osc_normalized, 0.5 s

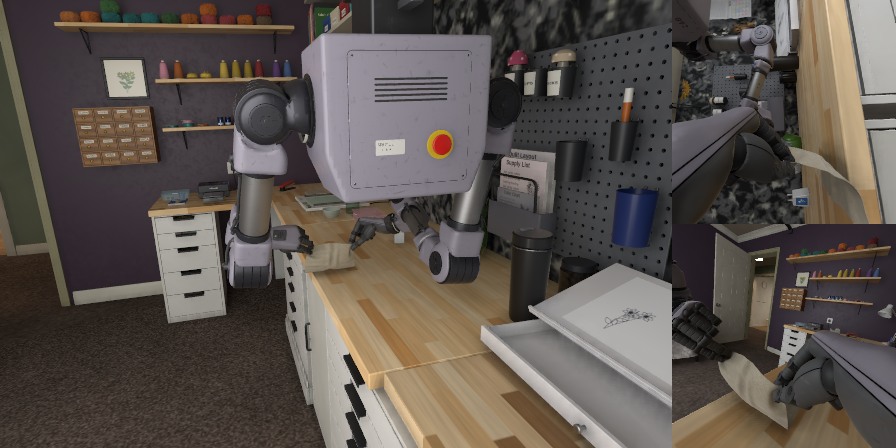R 498 -68 90, 15 61 -78, 86 31 41, 0, tips 14 40 126, 21 51 126, 5 48 126, -12 41 59, -27 39 53. L 495 81 88, 49 -71 -50, 69 67 -28, 0, tips 15 -41 125, 21 -52 126, 5 -50 126, -12 -41 59, -27 -39 54. Base. Camera -703 283 495, 94 -23 -26, -25 -97 -4

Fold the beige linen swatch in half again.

[-0.125, 0.004, -0.088, -0.005, -0.009, -0.002, 1.00, 0.000, 0.000, 0.000, 0.000, 0.000, 0.000, 0.000, 0.000, 0.000, 0.000, 0.000, 0.000, 0.000, 0.000, 0.000, -0.127, -0.003, -0.088, -0.047, 0.057, 0.052, 1.00, 0.000, 0.000, 0.000, 0.000, 0.000, 0.000, 0.000, 0.000, 0.000, 0.000, 0.000, 0.000, 0.000, 0.000, 0.000, 0.000, 0.000, 0.000]
